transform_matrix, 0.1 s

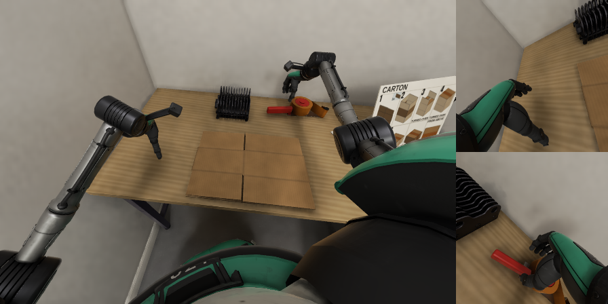R 608 -567 918, 0 0 -100, 95 -30 0, 55, tips 15 12 124, 21 81 125, 4 82 125, -12 82 122, -28 84 109. L 507 46 935, 0 0 -100, -100 0 0, 96, tips 15 12 123, 21 -106 124, 4 -106 125, -13 -107 122, -28 -104 102. Base. Camera 107 -31 1332, 55 -26 -79, -39 -92 3
right matrix: 0.305 0.952 0.001 0.608 0.952 -0.305 0.001 -0.567 0.002 0.001 -1.000 0.918; gripper: 0.055; thumb: 0.015 0.012 0.124; index: 0.021 0.081 0.125; middle: 0.004 0.082 0.125; ring: -0.012 0.082 0.122; little: -0.028 0.084 0.109
left matrix: -0.001 -1.000 -0.001 0.507 -1.000 0.001 -0.001 0.046 0.001 0.001 -1.000 0.935; gripper: 0.096; thumb: 0.015 0.012 0.123; index: 0.021 -0.106 0.124; middle: 0.004 -0.106 0.125; ring: -0.013 -0.107 0.122; little: -0.028 -0.104 0.102
base: 0.000 0.000 0.000

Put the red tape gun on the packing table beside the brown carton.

right matrix: 0.304 0.953 0.000 0.608 0.953 -0.304 0.002 -0.565 0.002 -0.001 -1.000 0.910; index: 0.021 0.082 0.125; little: -0.027 0.084 0.109
left matrix: 0.000 -1.000 -0.003 0.507 -1.000 0.000 0.000 0.046 0.000 0.003 -1.000 0.933
